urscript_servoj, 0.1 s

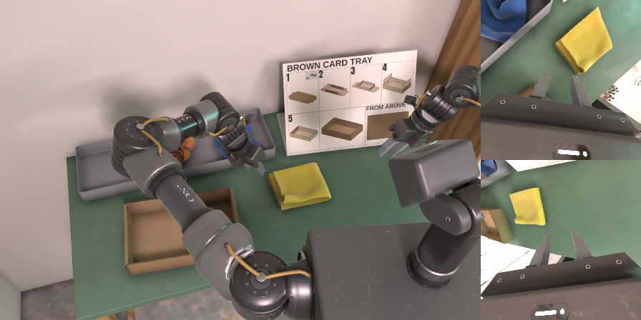R joints 88 35 -92 91 -63 14 -47, 563 -149 157, -2 47 -88, 28 -85 -45, 41. L joints 98 41 -113 99 -52 10 -69, 553 231 130, 7 -34 -94, -63 -74 22, 38. Torso joints 803. Base. Camera -242 295 1203, 61 -2 -79, -6 -100 -2
servoj([1.5391, 0.6042, -1.6110, 1.5938, -1.1073, 0.2496, -0.8192]) # right
rq_move(161) # right
servoj([1.7143, 0.7206, -1.9743, 1.7356, -0.9122, 0.1739, -1.2019]) # left
rq_move(167) # left
set_torso([0.803])
set_base([0.000, 0.000, 0.0000])

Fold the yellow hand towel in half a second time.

servoj([1.5348, 0.6696, -1.6061, 1.5950, -1.1023, 0.2955, -0.8820]) # right
servoj([1.6962, 0.6492, -1.9632, 1.7011, -0.9652, 0.1450, -1.0166]) # left
